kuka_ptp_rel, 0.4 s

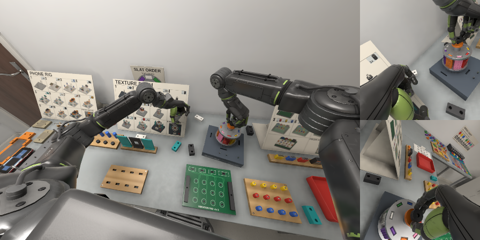R joints 96 9 -107 66 93 -115 163, 512 -131 180, -4 0 -100, -34 -94 2, 21, tips 16 28 124, 24 64 125, 7 62 125, -10 43 56, -22 42 51. L joints 49 44 -47 108 72 -65 29, 480 103 167, -20 -37 -91, -89 46 1, 30, tips 16 -16 108, 16 -78 108, 6 -43 74, -10 -40 66, -21 -39 60. Torso joints 443. Base. Camera 101 21 610, 64 16 -75, 25 -97 0

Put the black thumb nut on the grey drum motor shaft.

R: PTP_REL {A1 0.35, A2 -0.32, A3 -0.90, A4 -1.67, A5 2.38, A6 0.22, A7 1.95}
R: GRIP(5.8)
L: PTP_REL {A1 0.04, A2 -0.01, A3 0.00, A4 0.04, A5 -0.01, A6 -0.05, A7 0.06}
L: GRIP(30.6)
